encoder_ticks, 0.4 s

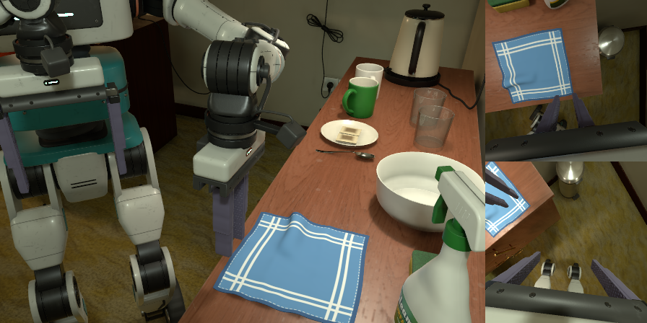R joints 92 11 -79 88 -89 101 -102, 441 3 967, 0 0 -100, 0 -100 0, 128. L joints 72 25 -57 68 66 -104 79, 581 200 889, 1 -3 -100, 70 -71 3, 32. Torso joints 329. Camera 1045 33 1315, -80 32 -51, 37 93 0
3090,2171,1149,3052,1037,3202,884,128,2867,2334,1397,2819,2797,866,2949,32,329

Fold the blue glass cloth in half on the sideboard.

3090,2171,1150,3052,1037,3201,884,128,2870,2282,1373,2737,2766,890,2938,32,329
